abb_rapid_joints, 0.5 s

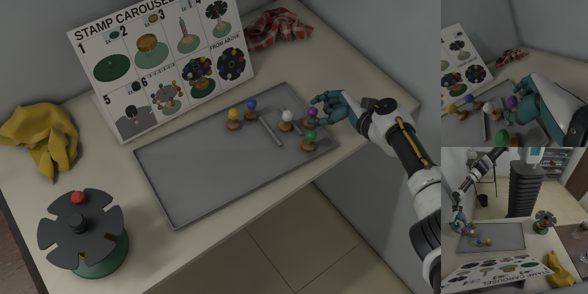R joints 12 54 45 115 -30 -5, 466 -644 63, 65 48 -59, 59 -81 0, 29, tips 15 16 124, 15 78 126, 6 43 74, -10 40 66, -22 39 59. Torso joints 429. Base. Camera 166 -60 885, 39 -35 -85, -65 -76 2
MoveAbsJ [12.2,53.7,45.1,114.9,-30.0,-5.0], vmax, fine, tool0;
g_MoveTo 29.0;
Set_thumb [15.2,16.5,124.2];
Set_index [14.9,77.5,125.6];
Set_middle [6.4,43.4,73.9];
Set_ring [-9.8,40.2,66.0];
Set_little [-21.6,39.3,59.3];
Set_torso [428.8];
Set_base [0.0,0.0,0.0];

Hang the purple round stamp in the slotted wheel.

MoveAbsJ [11.5,54.0,45.6,115.5,-29.7,-5.0], vmax, fine, tool0;
g_MoveTo 10.2;
Set_thumb [15.2,28.5,124.2];
Set_index [15.4,63.2,125.7];
Set_middle [6.4,43.3,73.8];
Set_ring [-9.9,40.3,65.9];
Set_little [-21.4,39.3,59.3];
